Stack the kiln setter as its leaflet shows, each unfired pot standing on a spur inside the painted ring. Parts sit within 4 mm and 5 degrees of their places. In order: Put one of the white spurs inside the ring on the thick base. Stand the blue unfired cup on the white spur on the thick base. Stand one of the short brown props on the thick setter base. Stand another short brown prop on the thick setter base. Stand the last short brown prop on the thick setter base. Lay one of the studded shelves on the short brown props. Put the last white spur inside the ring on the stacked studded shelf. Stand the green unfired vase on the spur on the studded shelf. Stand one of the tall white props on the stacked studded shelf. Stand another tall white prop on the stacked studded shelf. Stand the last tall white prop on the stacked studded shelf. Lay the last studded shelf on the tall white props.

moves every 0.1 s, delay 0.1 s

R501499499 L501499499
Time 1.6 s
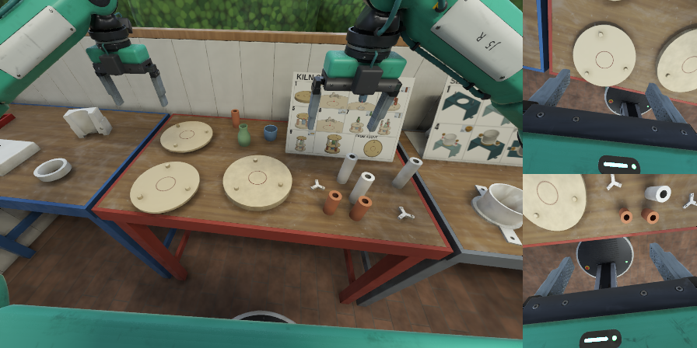C546 R539554331500600500600500496110e619540308 L420560367500600500600500496110e367545301

B502503498
B507511494
B515523489
R497500501 L497501501 B522534484
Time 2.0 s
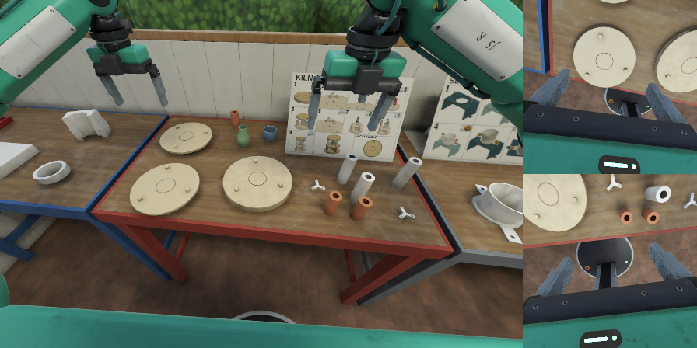C546 R539554331500600500600500496110e619540309 L420560367500600500600500496110e366545301

B528542480
B532548476
B535552474
B535553474
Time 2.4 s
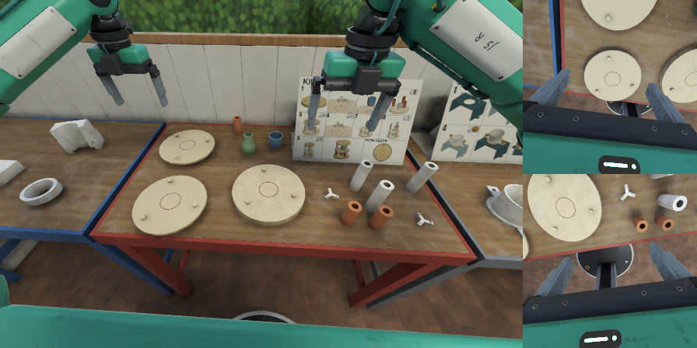C546 R539554331500600500600500496110e621540308 L420561367500600500600500496110e369545298

B534551475
B531547477
B527541480
B520531484
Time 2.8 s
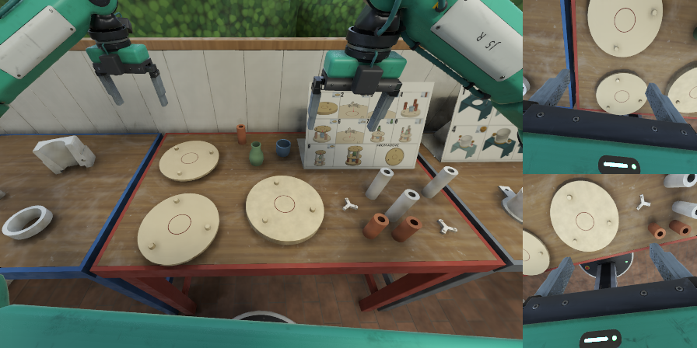C546 R539554331500600500600500496110e621540307 L420561366500600500600500496110e369545298

B514521489
hold
hold
hold
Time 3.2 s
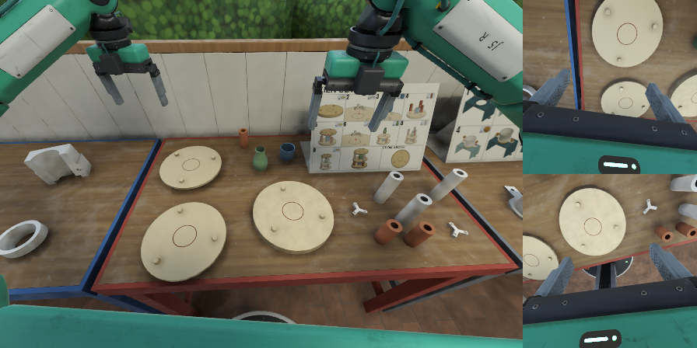C546 R540554331500600500600500496110e620540307 L421560366500600500600500496110e367545301

hold
hold
R507505500500508500500e510493491 L510504503500502500500e506496505
R516510499500518500500e521484480 L524507504500504500466e511489509
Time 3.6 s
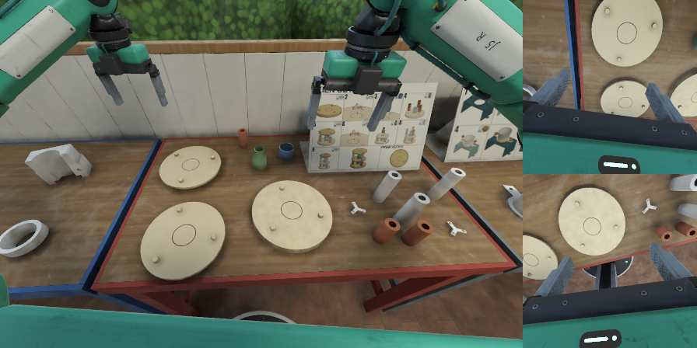C546 R539555331500600500600500495110e620540308 L420561367500600500600500496110e367545301

R524514497501527500500e527478471 L541512507500508500500e517480513
R526518496500532501460e527478469 L552518511501510500500e526481519
R526519498500535501460e524489473 L558522514501513500500e534492526
R525520499500536500460e520502479 L561524516500514500500e541502532
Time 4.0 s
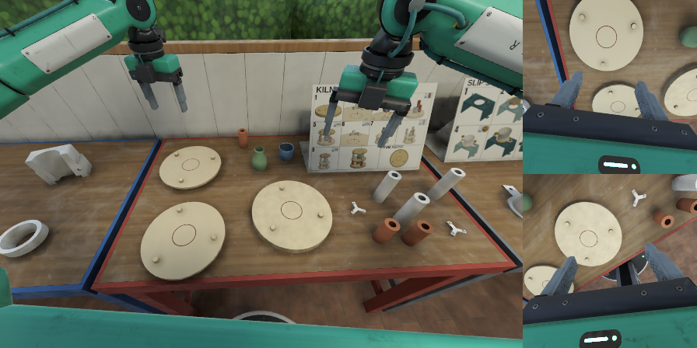C546 R549562331500600500589500455087e630531297 L438567371500600500599500483076e373538307

R523521499500536500460e518509483 L561523516500515500500e545506531
R522522498500535500461e517510484 L561522515500516500500e547507529
R522522497501535500500e516511484 L562521514501517500500e550508527
R522523497501535500500e515511484 L562521514501517500500e552509524
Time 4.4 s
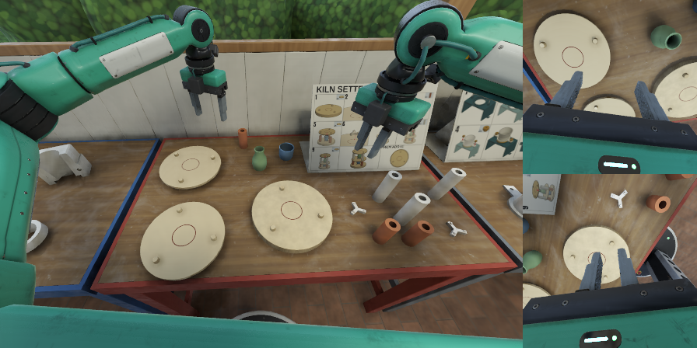C546 R558571330500600500554500416023e638533289 L464577379499600499592500461076e391539319

R522527498500536500500e515513484 L562523514501516499500e555510521
R522531499500536500500e514514484 L561525515501516499500e556512518
R523538499500535500500e514517483 L559526516501515499500e559514516
R524544498500533500500 L557526515501515500500e560514511
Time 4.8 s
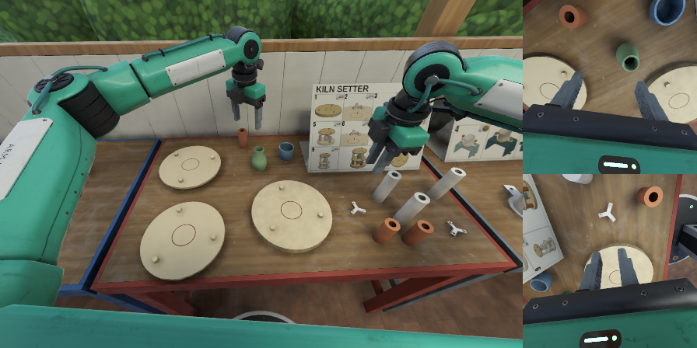C546 R568584330500600500504500400023e645538281 L490587386500600500580500441076e413543328

R522552496500528500500 L556530514501514500500e562515507
R517556496500521500500 L555532512501512500500
R510553497501513500500 L547535510501509500500
R504547498501508499500 L537535508501507499500
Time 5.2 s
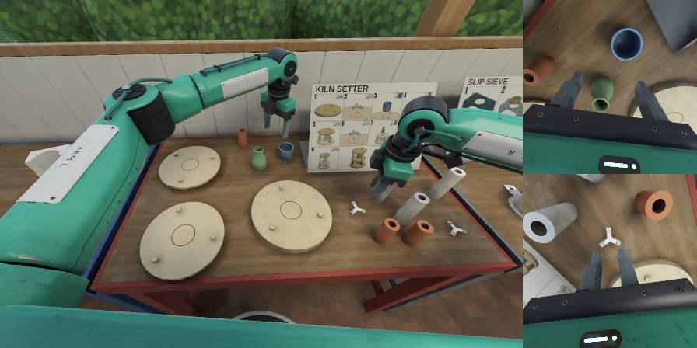C546 R577609330499600500466500406023e651550273 L516603392499600500567501426076e445551332

R500534499 L521530505500504499500
R499521500 L508522502501502499500
R499509499 L500511500
hold
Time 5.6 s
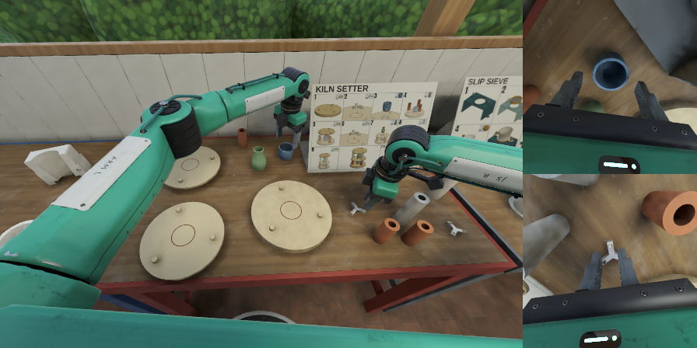C546 R577620329500600500463500407023e650553274 L522612394500600500564500423076e452556331

R499499499 L499499499500500500500
hold
hold
hold
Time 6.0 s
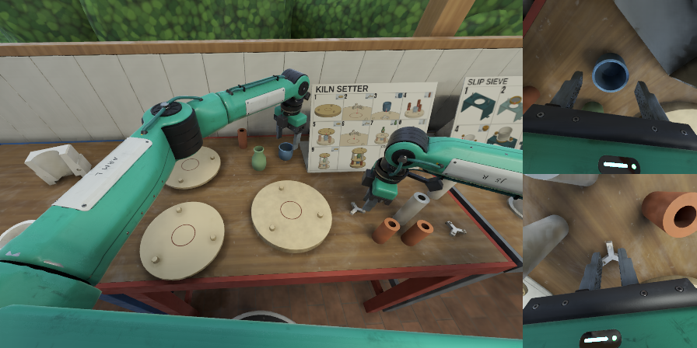C546 R577620330500600500463500407023e651554274 L522613394500600500564500423076e453557331

hold
R498498499 L498498498
R498497498 L497498497
hold
L498498499
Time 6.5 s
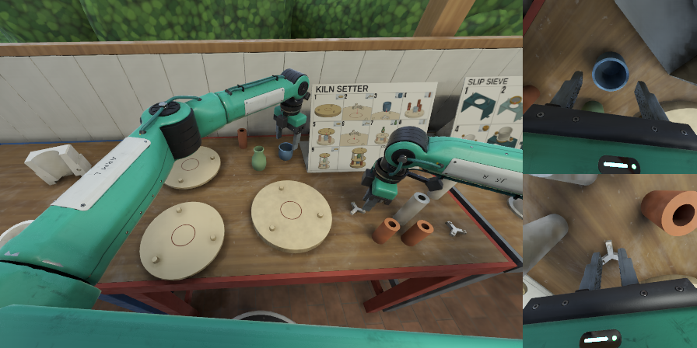C546 R577620329500600500463500407023e651554274 L522613394500600500563500423076e452557331

hold
hold
R500507500e498500503
R500514500e500502502
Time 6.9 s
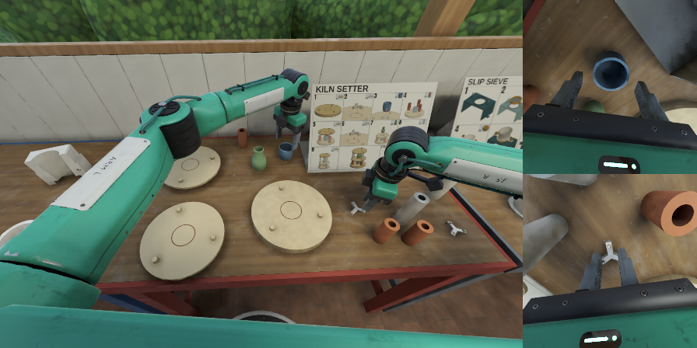C546 R577620329500600500463500407023e651554274 L522612394500600500564500423076e452557331

R500518500
R499518500500500501500
R499514499 L499500498
R499508499500500500500
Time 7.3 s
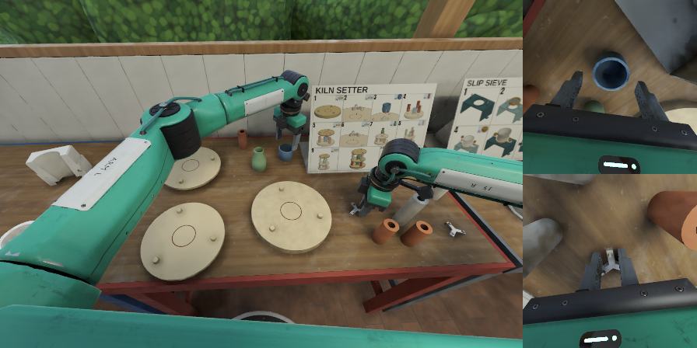C546 R577629330500600500463500407023e650556274 L522614394500600500564500423076e452557331

R499504499
R498501500500500500477
hold
hold
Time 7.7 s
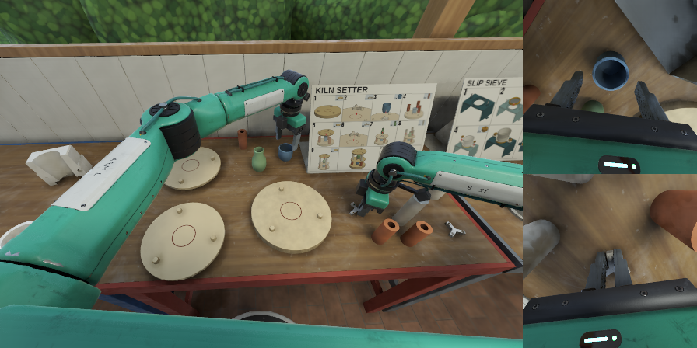C546 R577631330500600500463500407009e650557275 L522613394500600500564500423076e452557331

hold
R499498499
R498490498
R496481498500499500500
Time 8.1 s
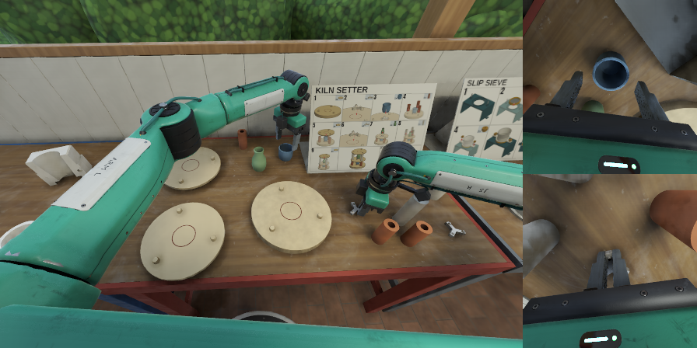C546 R577629330499600500463500407009e650557275 L522613394500600500564500423076e452557331

R485475499500496500500
R472473499500491499500
R457477500500485499500e479488534
R446483500500480500500e471489542
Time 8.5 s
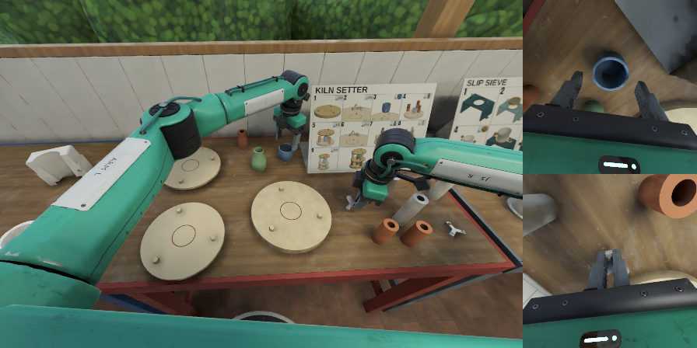C546 R569620330500600500471500404009e648554279 L522613394500600500564500423076e451557331

R440488498500476500500e466494545
R439491497500475500500e461494545
R441495497500476501500
R443497498500478501500
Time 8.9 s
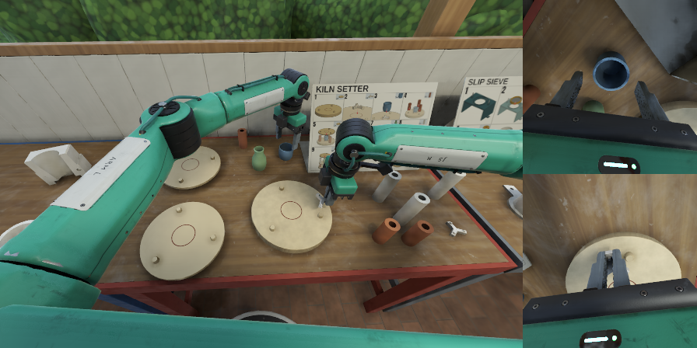C546 R544615329500600500506500400009e634549297 L522612394500600500564500423076e452556331

R452503498500483500500
R463509498500489500500
R479512499501494501500
R490511499
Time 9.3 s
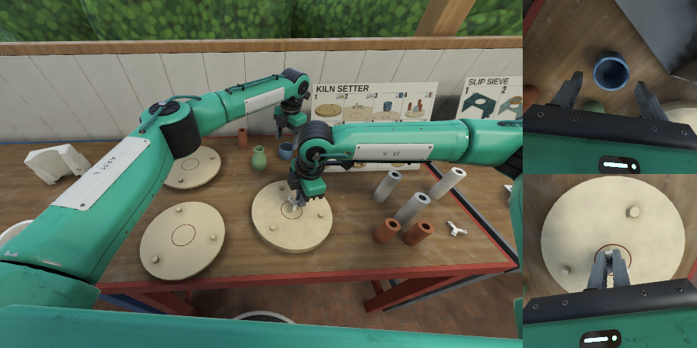C546 R526617328500600500528499404009e618550310 L522612394500600500564500423076e452556331

R497507499
R499502499500500500500
hold
hold
R500502498500500500505 L500506499
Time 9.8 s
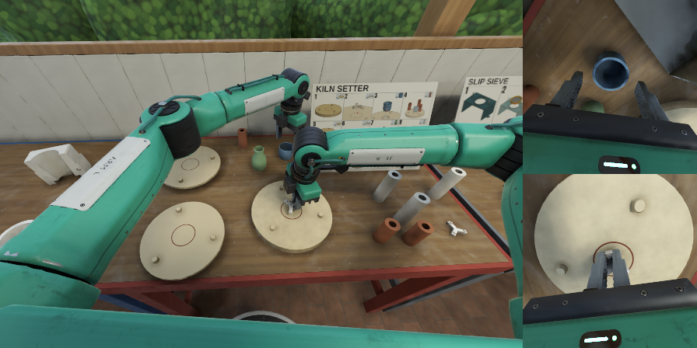C546 R525620328500600500529500404009e615552312 L522612394500600500564500423076e452556331

R500506497500501500500 L500514499500499500500
R500507497 L500521498e505509499
R500506498 L499523498
R499503499 L499517498
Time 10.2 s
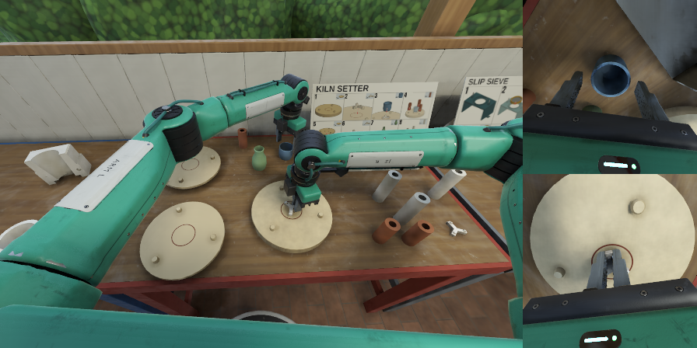C546 R525622327499600500528500404009e616554311 L522618394500600500564500423076e453559331

R499502499500500500514 L499511499500500500495
R499500499500500500511
L499501499500500500495
hold
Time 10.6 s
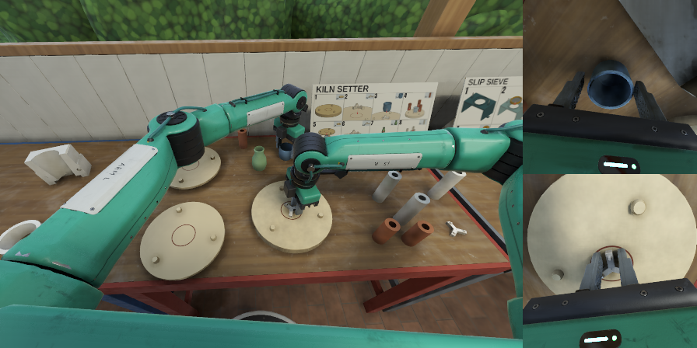C546 R525623327499600500528500404021e616554312 L522624394500600500564500423071e453562331

L499499499500500500495
hold
L499499498500500500495
hold
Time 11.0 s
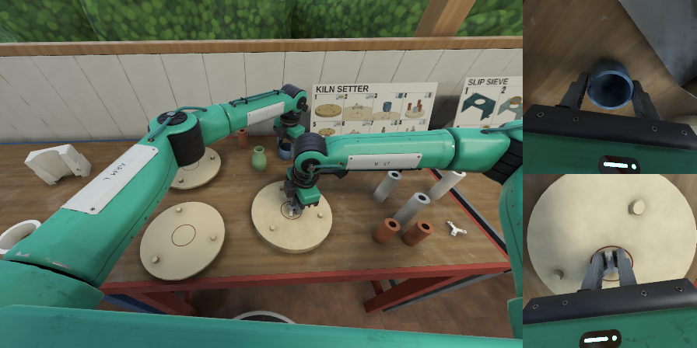C546 R525623327499600500528500404020e616554312 L522624394500600500564500423057e453562331

L499499499500500500495
hold
R499498499 L499498499
R500491499 L499491498
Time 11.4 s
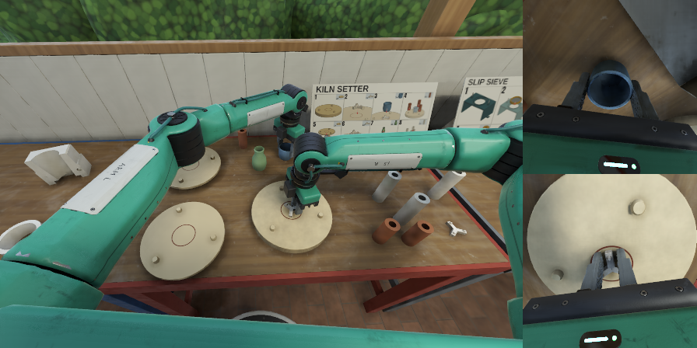C546 R525623327499600500528500404020e616554312 L522624394499600500564500423057e454562331

R503482498 L500484496
R514477493 L499480483
R527477488500500500534e527486480 L498480468
R542479484 L497481454
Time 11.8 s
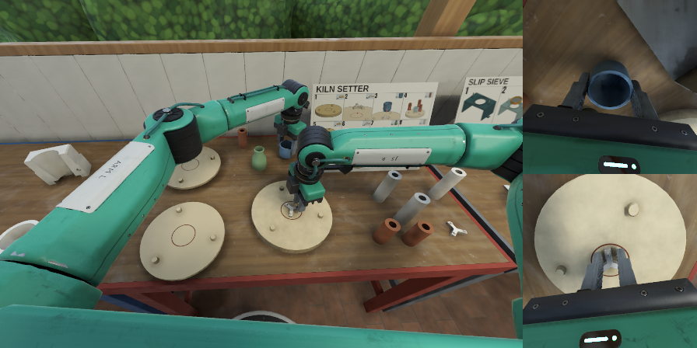C546 R528617326499600500528500404020e619551309 L522619391499600500564500423057e451560331

R553481480 L497484444e466491502
R558484478500500499500 L497487439
R559485478 L496487438
R559486479 L496487438
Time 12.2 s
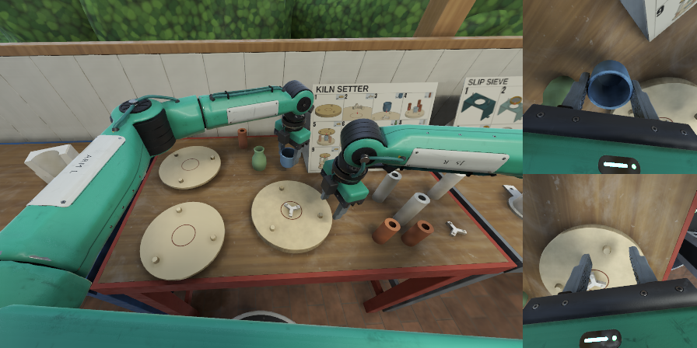C546 R549610319499600500528501404054e638548292 L522612370500600501564501423057e436556332

R557487479e537501437 L496488439e484494499
R551492480 L497490440e489493499
R544497483 L498493442
R529502490 L498498451
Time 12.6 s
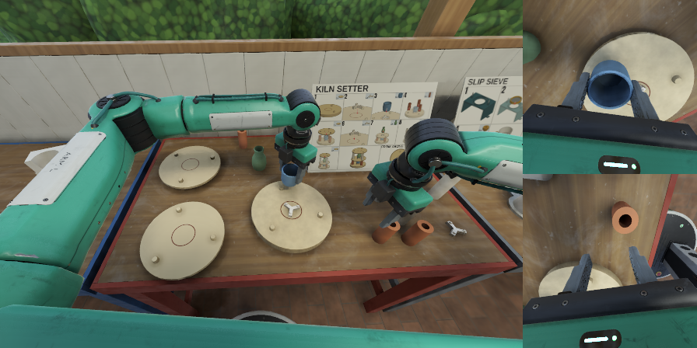C546 R573604311499600501528501404054e654548266 L521607344500600501564501423057e428553332

R514506495 L499503462
R504505498 L498508477
L499510489
L499507496
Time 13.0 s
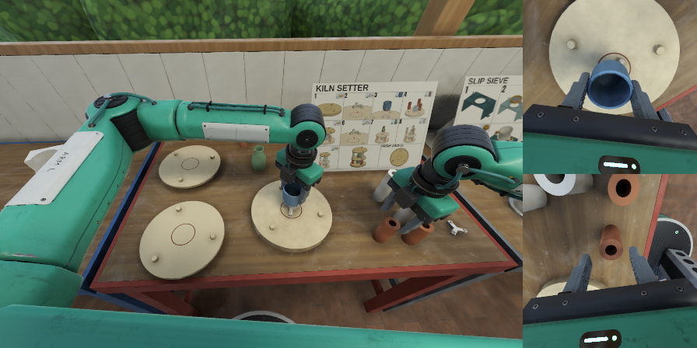C546 R581606309500600500528500404054e658551256 L521608328499600500564500423057e428553332

hold
R499499499
hold
hold
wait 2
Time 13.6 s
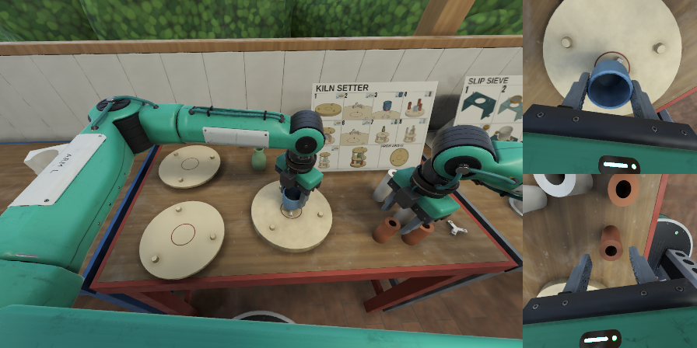C546 R581606309500600500528500404054e658551256 L521610328499600500564500423057e428555332

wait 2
R500506499 L500502497501500500490
R501513498 L501504495
R501520497e500504500 L501505496
R500522498e500504501 L500504498
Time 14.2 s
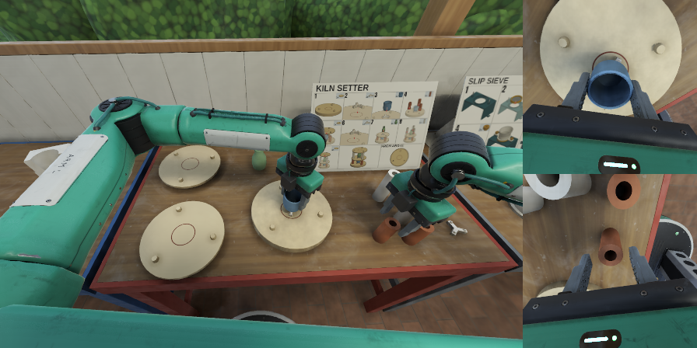C546 R582610308500600500528500404054e658552256 L521612327499600501564501423057e429555332

R499517499e499501502 L499503498
R499510499500500500460e499502502 L498502498500500500515
R499503499500500500460
R499500499500500500460
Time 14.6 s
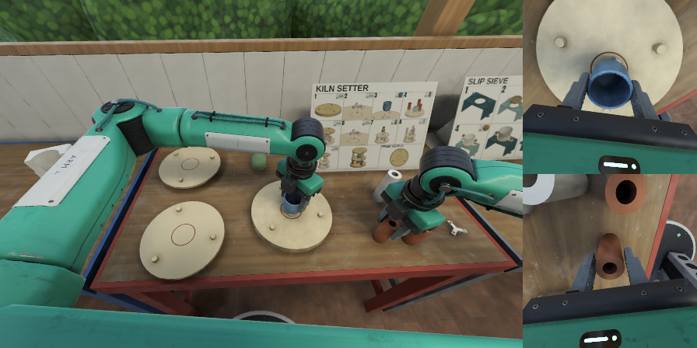C546 R582617308500600500528500404034e658553256 L521613326499600500564501423072e429556332

hold
R499498499 L499498500
R499488499 L499489500
R500474500 L499478500
R500456500 L497473503
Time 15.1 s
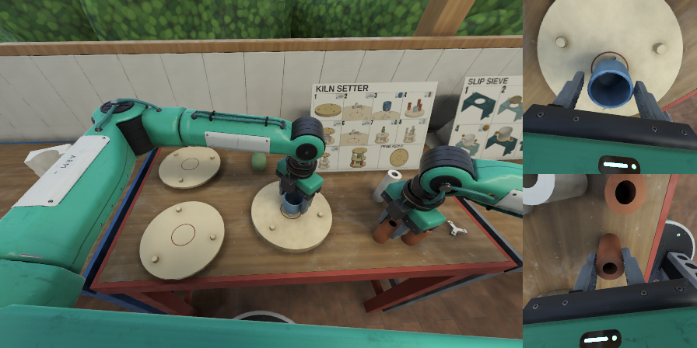C546 R582615308500600500528500404035e658553256 L521612326499600500564501423072e429555332

R499444499 L494473510
R498446499 L486479527
R496456499 L478487543500500500482e482494498
R484471500 L472493553e478497497
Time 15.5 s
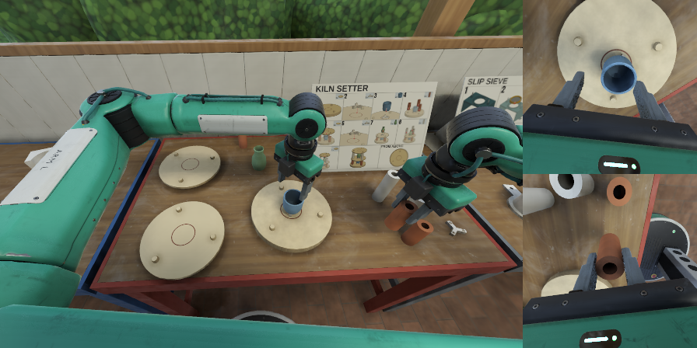C546 R582595308500600500528500404035e658548256 L519602332499600500564501423072e426550332

R470483502 L469497555e480499497
R453495503 L469500557e484501497
R440500505e469483560 L470499558
R434504503e461483564 L471501557
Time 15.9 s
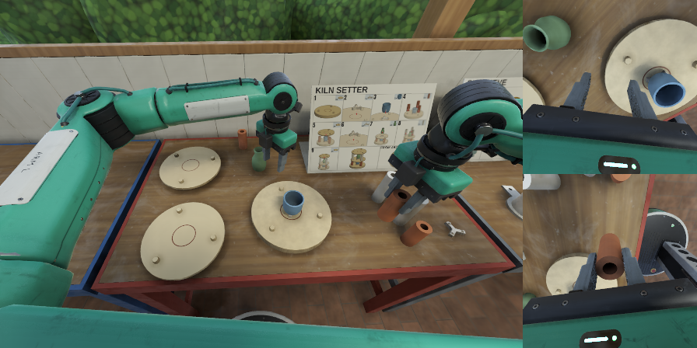C546 R571588309500600500528500404035e653542268 L506601356499600500564500423054e417550330

R432503503e455484563 L471500557
R431505501e448487561 L472501556
R432505501e443489556 L473502554
R431506501e438492552 L472503554
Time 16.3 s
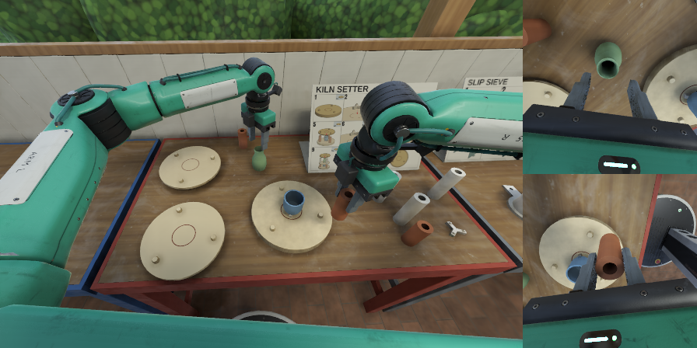C546 R543590310501600499528499404035e634535294 L494601380499600499564500423054e416550330

R433508503e437496545 L471503554
R440512503e442501536 L475504548
R449515502 L481507540
R468516501 L489509525501500500500
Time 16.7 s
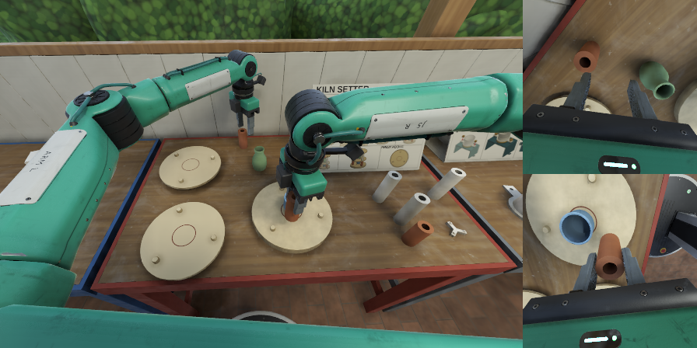C546 R515594311501600499528499404035e607532313 L482603402500600499564500423054e423551331

R485515500 L495509512
R497509500 L499505502
R500502499 L501501499
hold
